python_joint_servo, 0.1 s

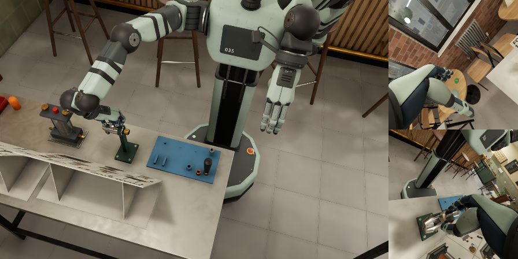R joints 109 27 14 48 76 -91 148, 465 -374 187, -4 -2 -100, -51 86 0, 30, tips 12 18 104, 20 61 105, 5 59 105, -8 37 47. L joints 157 5 44 65 62 -45 -31, 551 113 552, 0 0 -100, -100 0 0, 81, tips 13 10 103, 18 -89 104, 3 -89 105, -11 -90 102. Torso joints 833. Base. Camera 1042 43 1126, -56 -12 -82, -27 96 4
right.servo_j([1.903, 0.465, 0.249, 0.830, 1.335, -1.596, 2.591])
right.gripper.move(0.030)
right.move_thumb(0.012, 0.018, 0.104)
right.move_index(0.020, 0.061, 0.105)
right.move_middle(0.005, 0.059, 0.105)
right.move_ring(-0.008, 0.037, 0.047)
left.servo_j([2.734, 0.086, 0.759, 1.130, 1.084, -0.777, -0.548])
left.gripper.move(0.081)
left.move_thumb(0.013, 0.010, 0.103)
left.move_index(0.018, -0.089, 0.104)
left.move_middle(0.003, -0.089, 0.105)
left.move_ring(-0.011, -0.090, 0.102)
torso.move(0.833)
base.move(0.000, 0.000, 0.000)

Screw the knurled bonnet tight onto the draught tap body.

right.servo_j([1.916, 0.435, 0.195, 0.859, 1.259, -1.607, 2.570])
right.gripper.move(0.031)
right.move_thumb(0.012, 0.017, 0.104)
right.move_index(0.020, 0.062, 0.105)
right.move_middle(0.005, 0.059, 0.106)
left.servo_j([2.734, 0.087, 0.759, 1.131, 1.084, -0.777, -0.548])
